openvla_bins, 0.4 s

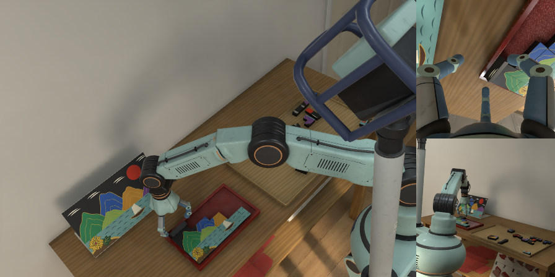R -122 267 1377, 13 68 72, 69 46 -56, 88, tips 0 -52 147, 45 26 146, -45 26 147. Base. Camera 1221, -13 -68 -73

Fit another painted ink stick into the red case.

130 137 138 128 128 128 159 128 128 128 128 128 128 128 128 128 128 128 128
